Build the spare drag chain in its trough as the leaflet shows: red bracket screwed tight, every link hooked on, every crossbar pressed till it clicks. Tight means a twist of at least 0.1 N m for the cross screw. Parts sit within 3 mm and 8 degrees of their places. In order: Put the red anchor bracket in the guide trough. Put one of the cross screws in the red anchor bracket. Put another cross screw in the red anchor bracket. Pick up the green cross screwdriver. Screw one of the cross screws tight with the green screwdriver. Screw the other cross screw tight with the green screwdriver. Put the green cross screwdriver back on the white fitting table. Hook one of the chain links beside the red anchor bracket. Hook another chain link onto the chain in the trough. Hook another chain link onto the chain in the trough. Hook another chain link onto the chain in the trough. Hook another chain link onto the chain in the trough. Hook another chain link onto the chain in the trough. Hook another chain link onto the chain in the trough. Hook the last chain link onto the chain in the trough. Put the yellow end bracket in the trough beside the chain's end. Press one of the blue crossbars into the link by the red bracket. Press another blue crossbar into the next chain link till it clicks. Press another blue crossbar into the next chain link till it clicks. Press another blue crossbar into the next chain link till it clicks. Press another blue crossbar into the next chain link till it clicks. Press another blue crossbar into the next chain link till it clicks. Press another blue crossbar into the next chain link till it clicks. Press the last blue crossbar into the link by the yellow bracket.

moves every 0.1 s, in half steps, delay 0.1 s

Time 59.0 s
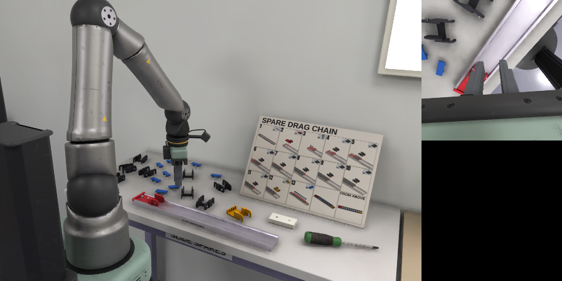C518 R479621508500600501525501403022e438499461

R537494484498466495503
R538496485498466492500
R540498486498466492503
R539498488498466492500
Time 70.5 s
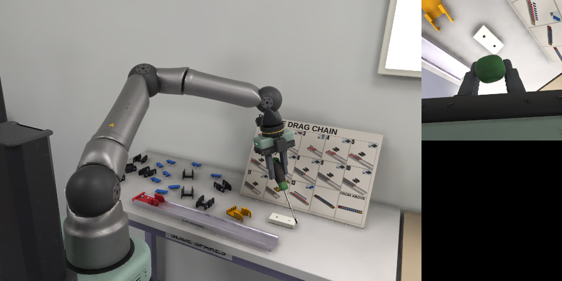C518 R554607498517598497594484530034e453541513

R478496522506528510500
R477496524506528510500
R476498526506528510500
R476498526504528509500
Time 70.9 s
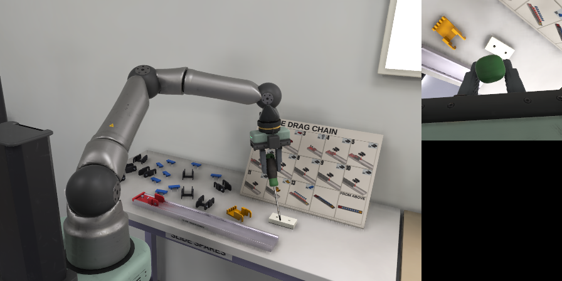C518 R548606504508600499600492506034e453542513

R475498527503528511500
R474498526503528511500
R473498528502530508500
R471496532502530505500
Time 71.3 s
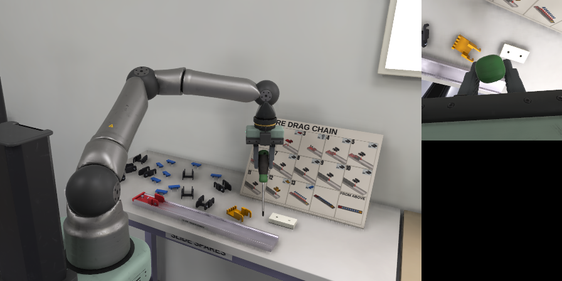C518 R542606510501600500599499483034e451544515

R470496533501530503500
R470498533502530501500
R467500534500528500500
R468500532499524502500
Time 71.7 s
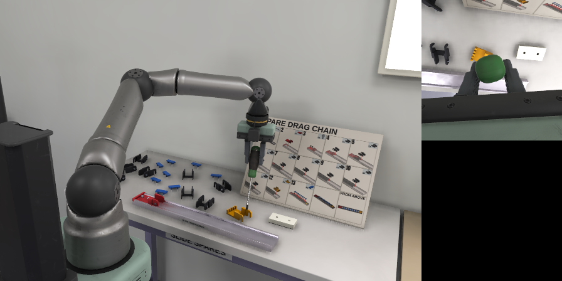C518 R536605517500600501593500463034e444546517

R475500527500518500500
R486502517500510500500
R493502508500506500500
R497500505
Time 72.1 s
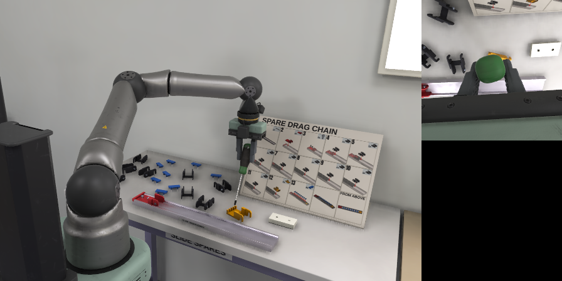C518 R531606522500600501588500453034e441547517

R496500503e498508503
hold
R500500500
hold
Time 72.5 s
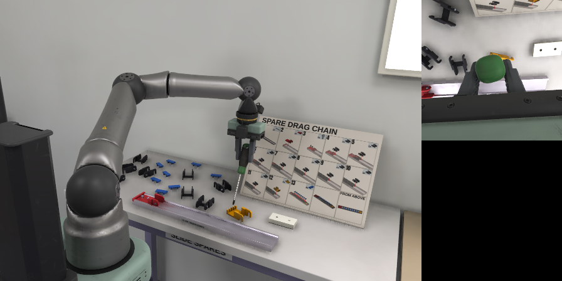C518 R531606522500600501588500452034e440549518

hold
R503498504503500499500
R505492507505502498500
R508486507510502494500
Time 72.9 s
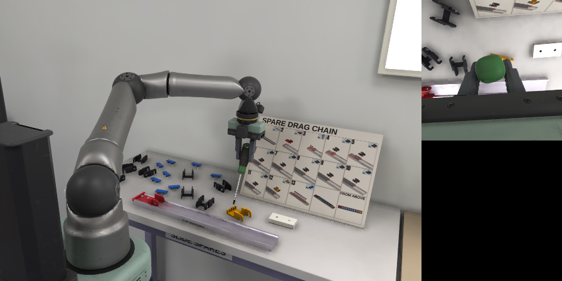C518 R532604523501600504587501451034e441548518

R508482507517500491500
R504480505520500488500
R505482503523500488500
R503486502523500488500
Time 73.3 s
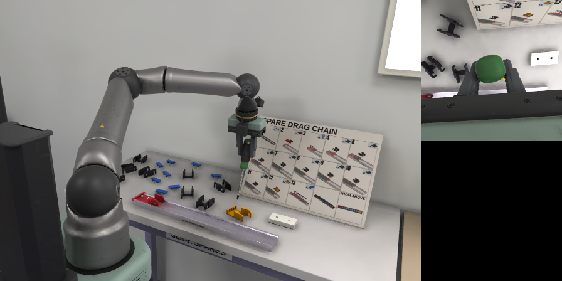C518 R533601524509598518587501452034e437543515

R504488500523500488500
R503496499521500487500
R503506499521500487500
R501522498520500488500
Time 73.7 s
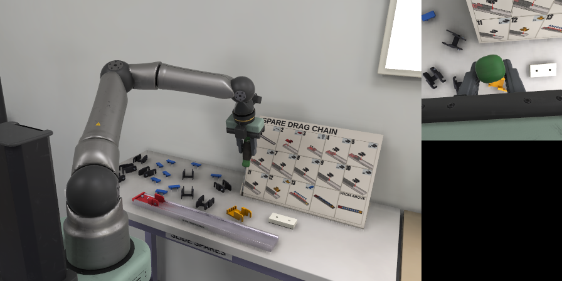C518 R533601524519591536588501452034e433538512

R497538496517500491500e492502502
R497538496510500494500
R498526499
R498514499
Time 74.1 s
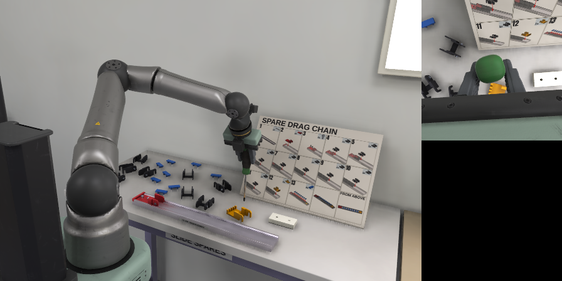C518 R533608524522588542588501452034e432539513

R498508499
R499504497
hold
R500500500
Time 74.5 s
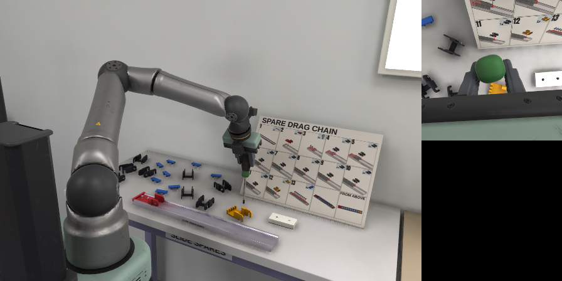C518 R533609523522588542588501452034e432539513

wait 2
R500500500
R500502500
hold
R501502498
R503504499
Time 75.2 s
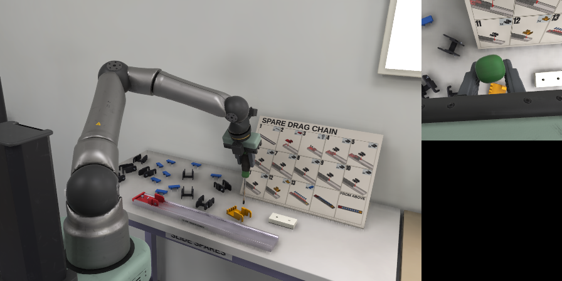C518 R533610523522588542588501452034e432539513

hold
R500500500
hold
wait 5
R501500503
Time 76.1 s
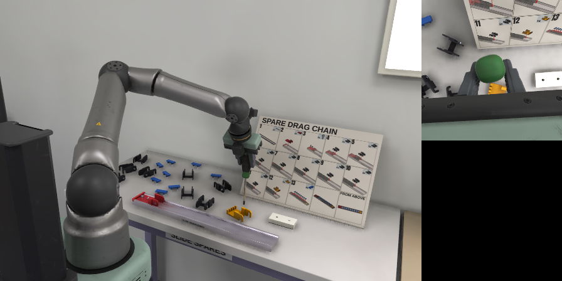C518 R533610523522588542588501452034e432539513

R501500503499500502500
R500502500495500504500
R500502500491500504500
R498504499487500507500
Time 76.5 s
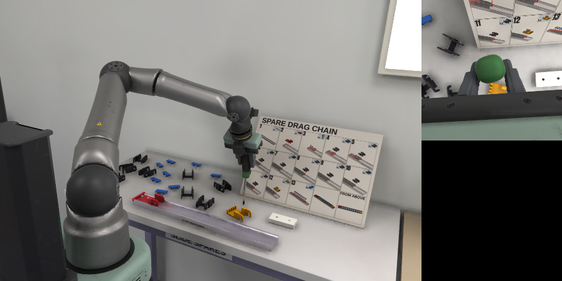C518 R533610524520590539588501452034e433540514

R498504499486500508500
R499504497486500508500
R499504497484500507500
R498502499484500507500
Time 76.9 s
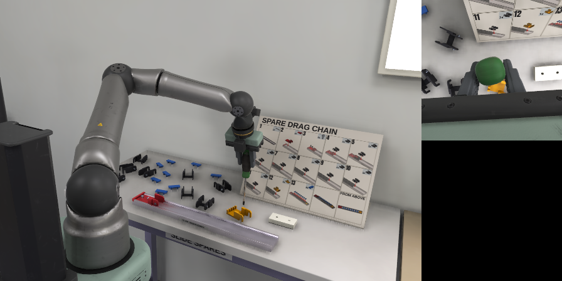C518 R533610523515594529588501452034e435542515

R500502500486500508500
R501504498486500508500
R499504497485500506500
R498502499484500507497
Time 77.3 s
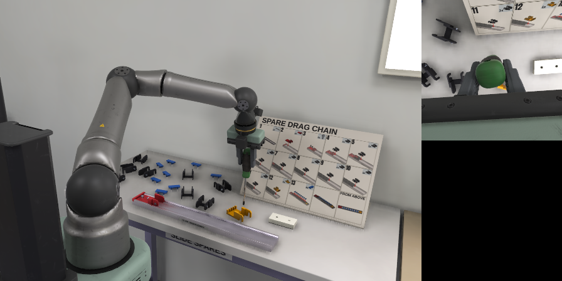C518 R533610523510598519588501452034e437544516

R498502499486500508500
R499502497486500508500
R499502497484500507500
R500502500487500507500
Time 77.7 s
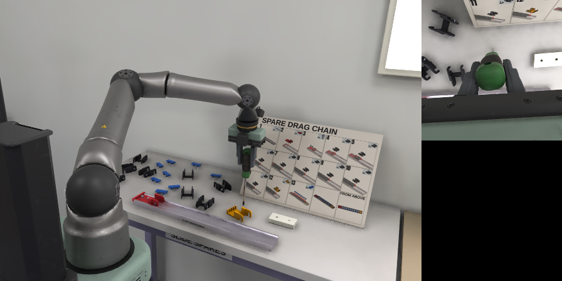C518 R533610523503600507587501452033e440547517

R498502499487500507500
R499502497490500506500
R500502500494500503500
R500502500497500501497
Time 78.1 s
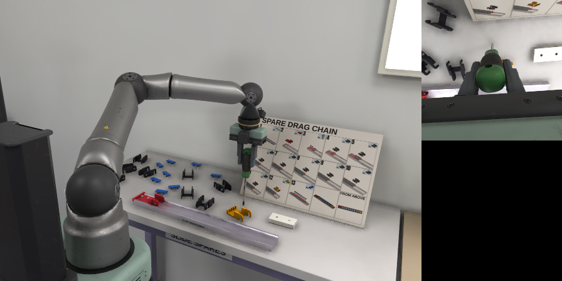C518 R533610523500600501587501452033e442548518

hold
R500502500
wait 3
R500502500499500502497
R499502497
R497502496500500500500
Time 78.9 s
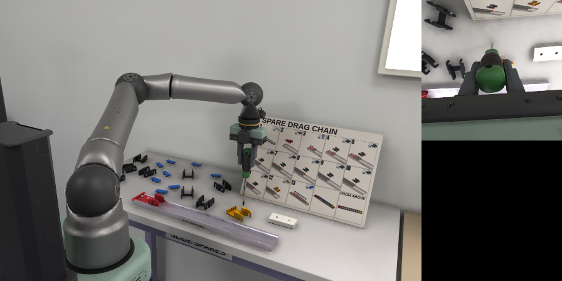C518 R533610523499600501587501452033e443548518

R496500495
R497502496
R497502496
R497500496
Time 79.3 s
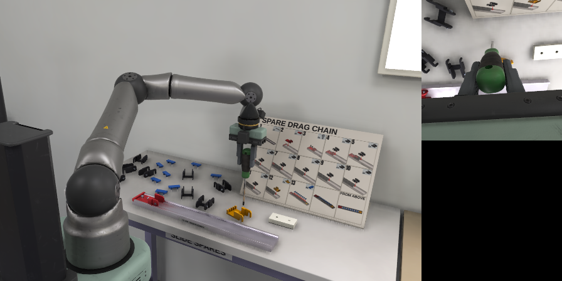C518 R532610522500600501587501452033e442548518

R497500496
R499502497
hold
hold
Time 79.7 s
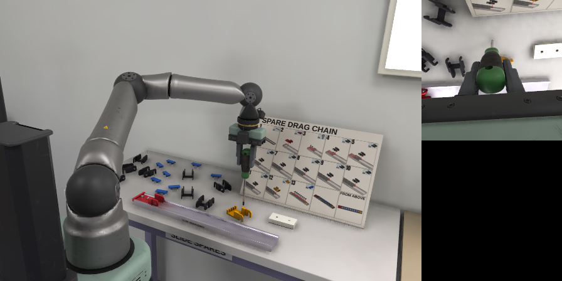C518 R532610521500600501587501452033e442548518

R500502500500500500490
R500502500500500500490
R500502500498500499490
hold
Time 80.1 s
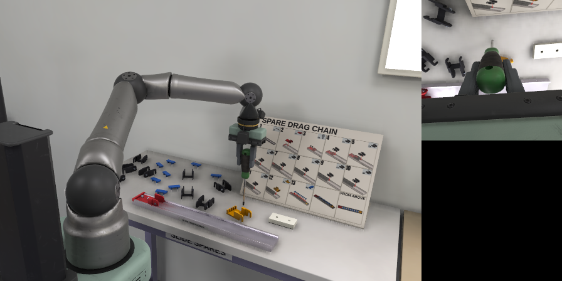C518 R532610521500600501587501451032e441548518

hold
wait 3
R500490500500500500500
R496478503
R484458505
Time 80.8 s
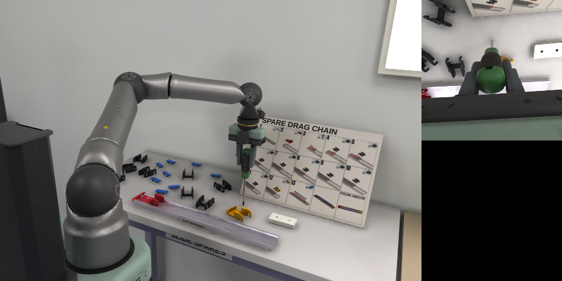C518 R532608521500600501587501451032e441547517

R469444506500496500500
R451444502500484500500
R435454498500474500500
R432468498500468500500
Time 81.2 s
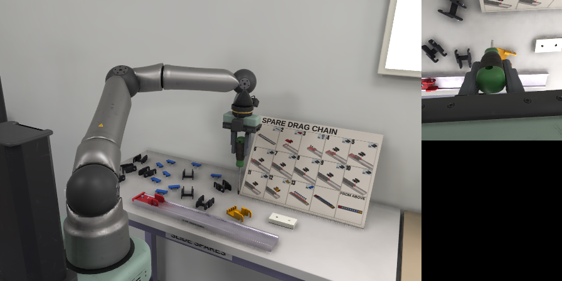C518 R521596522500600501592500461032e431540513

R437480501499466502500
R442490502499466502500
R445492499500466500500
R447494500500466500500
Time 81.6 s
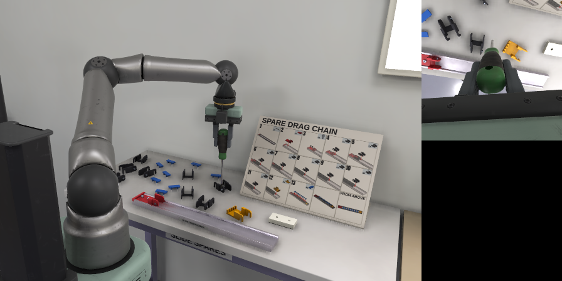C518 R508593522500600501599501487032e418535508

R449496501500466500500e453490478
R452498500500466500500
R455500502500468500500
R456498501500468500500
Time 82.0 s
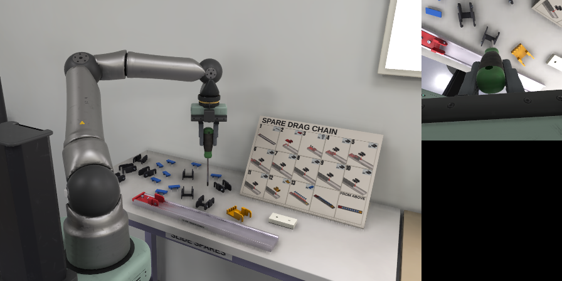C518 R498593522500600501600500510032e409532502

R454498500500466500500
R452498500499466502500
R452500503499466502500
R452500503500466500500
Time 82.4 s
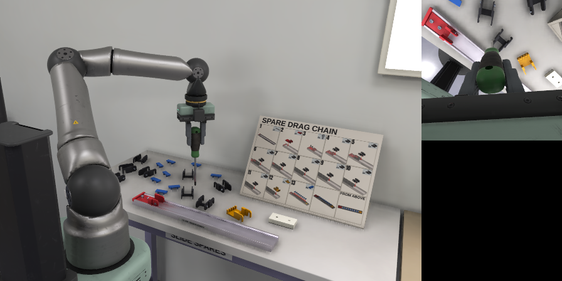C518 R488593522499600501594501535032e401528496

R452500503500468500500
R451502505500468500500
R450502506500466500500
R448500503500466500500
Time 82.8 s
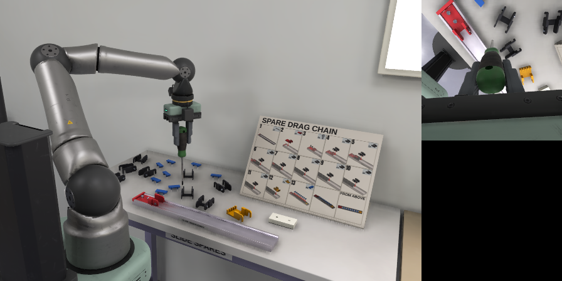C518 R477593523499600501582501558032e393526488

R447500500500466500500
R442502502500466500500
R436504503500468500500
R429508504500468500500
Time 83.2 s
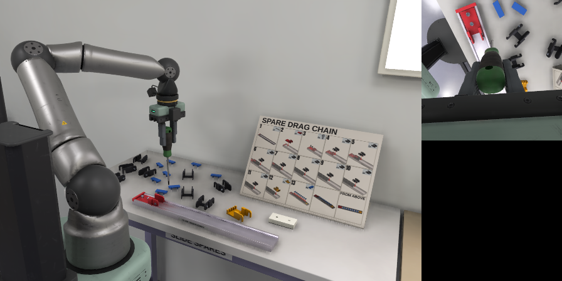C518 R465593524499600500564500577032e385524478

R424514501500470500500
R429524499500480500500
R444532498
R468528500
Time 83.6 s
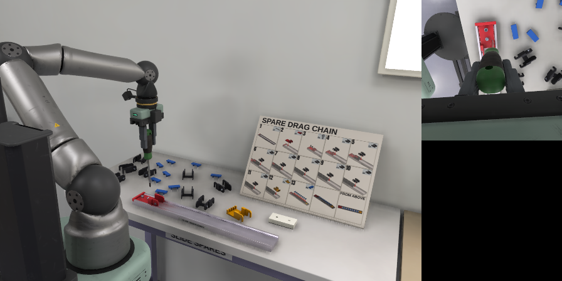C518 R449598524499600500549500587032e376526470

R487518499
R495510502
R497506501
hold
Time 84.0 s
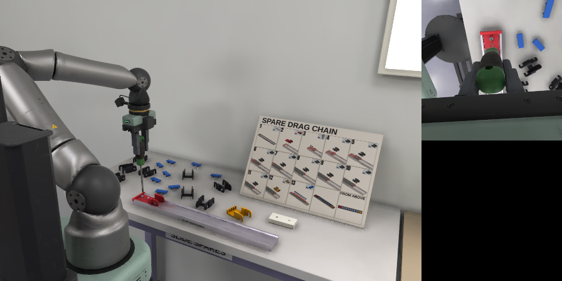C518 R446601524499600500549500587032e375528470

R502502501
hold
hold
hold
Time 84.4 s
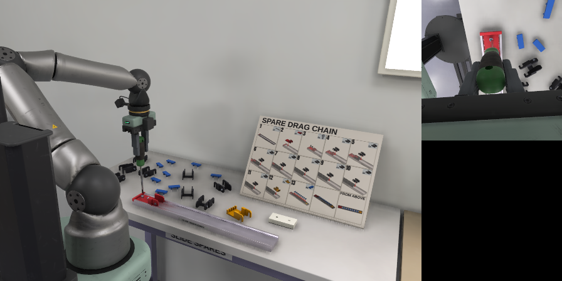C518 R446602524499600500549500587032e375528470

R498502499
hold
R497502498
R497502496
hold
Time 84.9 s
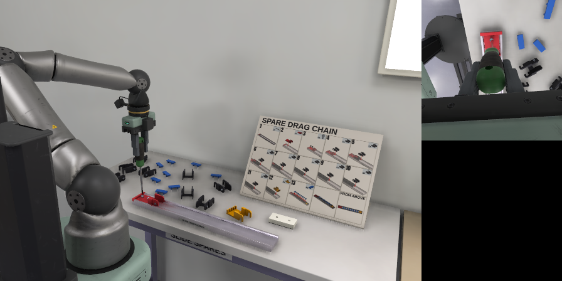C518 R446602524499600500549500587032e375528469

hold
hold
R498500499
hold
hold
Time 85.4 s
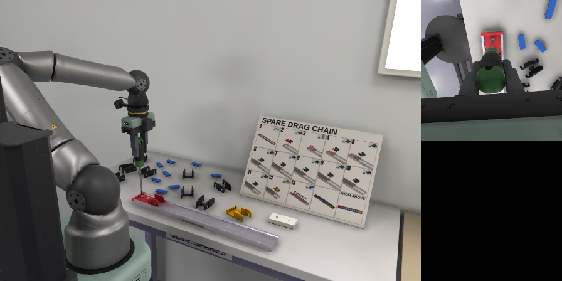C518 R445603524499600500549500587032e375528469

hold
hold
R503500499
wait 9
R502498501
hold
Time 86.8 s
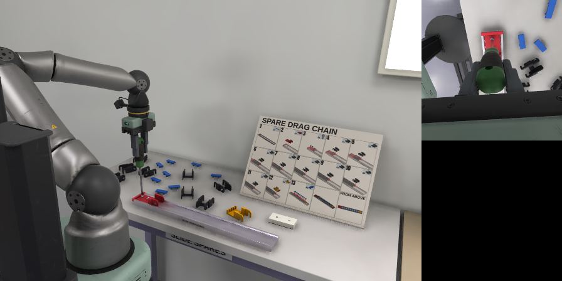C518 R446603524499600500549500587032e375528469

R500498500
hold
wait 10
R500502500
hold
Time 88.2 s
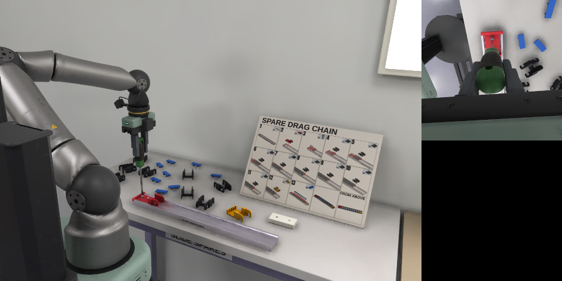C518 R446603524499600500549500587032e375528469

R500502500
R500504500
hold
R500502500
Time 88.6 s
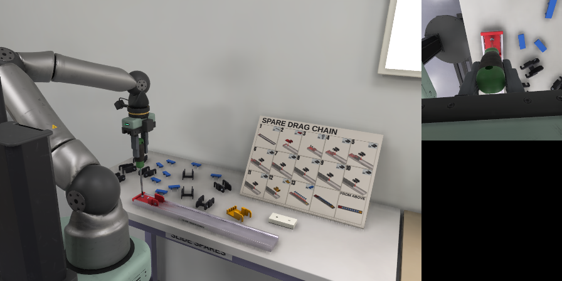C518 R446603524499600500549500587032e375528470

R500502500
R500502500
R500502500
R500502500
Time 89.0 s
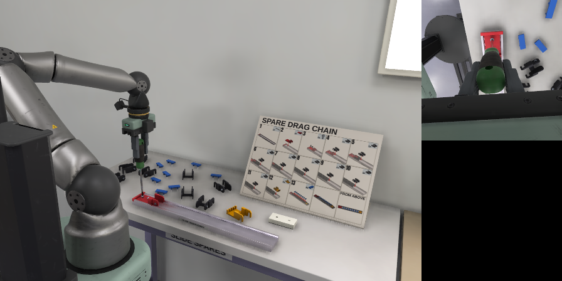C518 R446604524499600500549500587032e375528470

R500502500
R500502500
R500504500
hold
R500500500
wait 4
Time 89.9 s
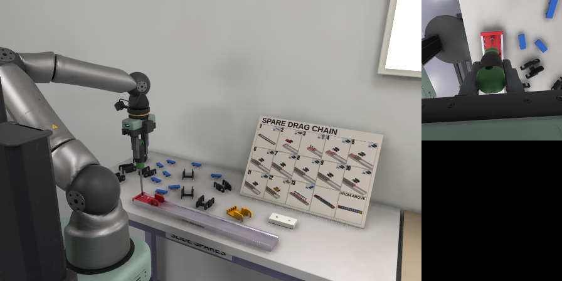C518 R446604524499600500549500587032e375528470

hold
R500502500
hold
hold
hold
R500504500
hold
hold
R500502500
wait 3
R500504500
hold
R499502502
hold
hold
R500504500
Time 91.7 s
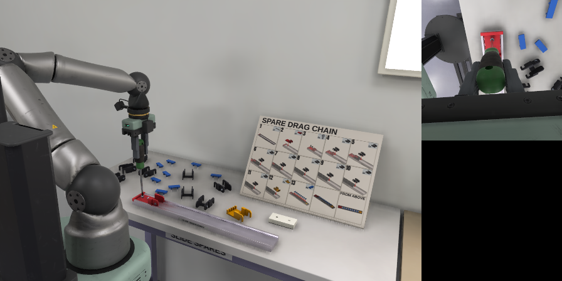C518 R446604524499600500549500587032e375528470

hold
hold
R500502500
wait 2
R499504497
hold
R500502500
hold
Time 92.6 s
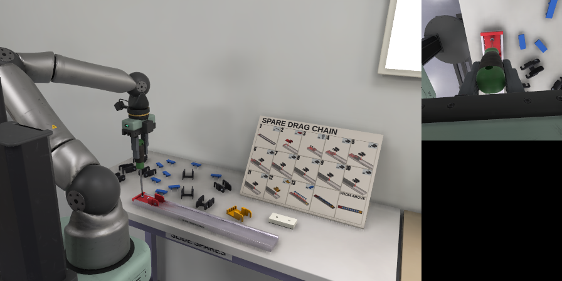C518 R446604523499600501549500587032e375528470

hold
R500504500
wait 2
R501502503
hold
